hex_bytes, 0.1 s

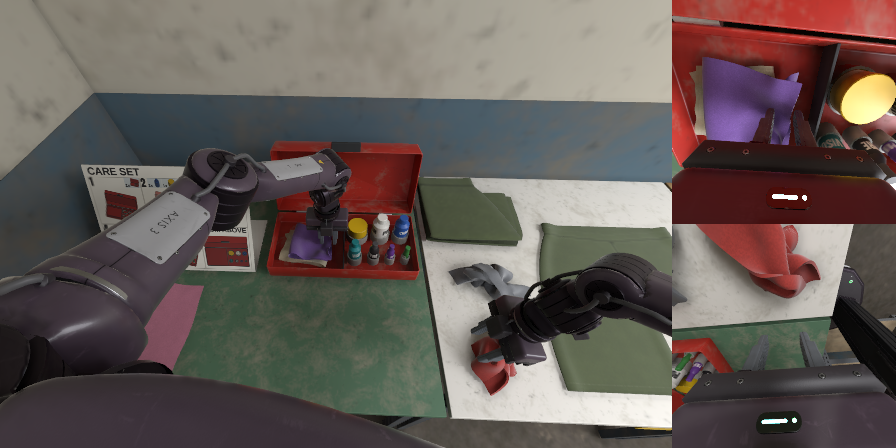R 299 633 180, -26 97 1, -3 0 -100, 44. L -25 716 503, 0 100 0, 100 0 -4, 27. Base. Head 17 52. Camera 760, 0 79 62, 100 0 0

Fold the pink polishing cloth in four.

80080080080080080098E7FD7FC7A1800800800C11800800800800800
